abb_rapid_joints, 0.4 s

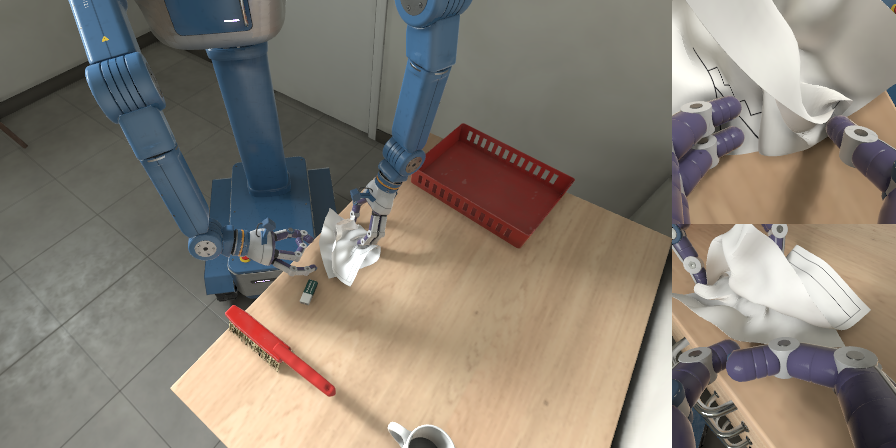R joints 78 -18 60 98 -58 -80, 497 141 44, 0 91 -41, 99 6 13, 31, tips 0 -39 146, 12 -20 112, -12 39 147. L joints 101 30 101 84 -21 -101, 434 272 20, 15 -41 -90, -97 -23 -5, 58, tips 0 38 146, 12 -37 147, -12 -36 146. Torso joints 689. Camera 997 153 799, -60 6 -80, 13 99 -2
T_ROB_R: MoveAbsJ [78.3,-17.6,60.5,98.0,-58.4,-79.9], vmax, fine, tool0;
T_ROB_R: g_MoveTo 31.4;
T_ROB_R: Set_thumb [0.0,-39.1,145.6];
T_ROB_R: Set_index [11.5,-20.0,111.6];
T_ROB_R: Set_middle [-11.5,38.7,147.2];
T_ROB_L: MoveAbsJ [100.8,29.6,101.0,84.4,-20.9,-101.1], vmax, fine, tool0;
T_ROB_L: g_MoveTo 57.7;
T_ROB_L: Set_thumb [0.0,38.5,145.7];
T_ROB_L: Set_index [11.5,-36.9,146.6];
T_ROB_L: Set_middle [-11.5,-35.7,145.9];
Set_torso [688.7];

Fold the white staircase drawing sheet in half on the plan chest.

T_ROB_R: MoveAbsJ [78.3,-17.6,60.2,97.7,-58.4,-79.6], vmax, fine, tool0;
T_ROB_R: Set_thumb [0.0,-39.5,145.6];
T_ROB_R: Set_index [11.5,-20.1,111.4];
T_ROB_R: Set_middle [-11.5,38.5,147.3];
T_ROB_L: MoveAbsJ [100.9,29.6,101.0,83.9,-20.8,-100.6], vmax, fine, tool0;
T_ROB_L: g_MoveTo 58.2;
T_ROB_L: Set_thumb [0.0,37.3,146.1];
T_ROB_L: Set_middle [-11.5,-39.8,148.0];
